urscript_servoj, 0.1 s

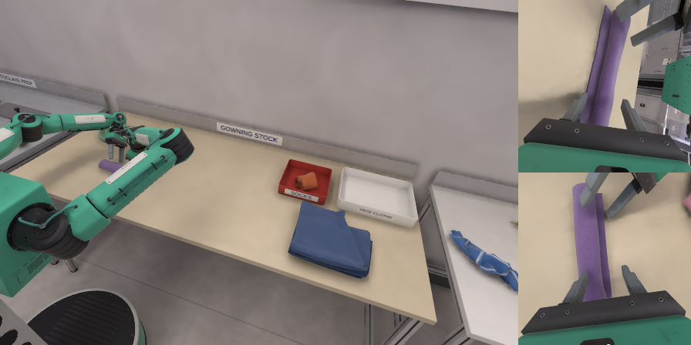R joints 111 26 -120 96 -68 47 -31, 632 -38 70, 13 36 -92, 99 -3 12, 64. L joints 91 13 -113 43 -33 106 -55, 652 101 47, -69 -33 -64, -69 3 72, 64. Torso joints 531. Base. Camera -236 -860 901, 76 18 -62, 29 -96 7
servoj([1.9324, 0.4530, -2.0871, 1.6672, -1.1803, 0.8186, -0.5369]) # right
rq_move(108) # right
servoj([1.5905, 0.2266, -1.9641, 0.7569, -0.5729, 1.8537, -0.9558]) # left
rq_move(106) # left
set_torso([0.531])
set_base([0.000, 0.000, 0.0000])

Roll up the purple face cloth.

servoj([1.9330, 0.4532, -2.0873, 1.6681, -1.1807, 0.8182, -0.5362]) # right
servoj([1.6244, 0.2582, -1.9622, 0.8304, -0.6172, 1.7594, -0.9691]) # left
set_base([0.000, 0.000, 0.0003])
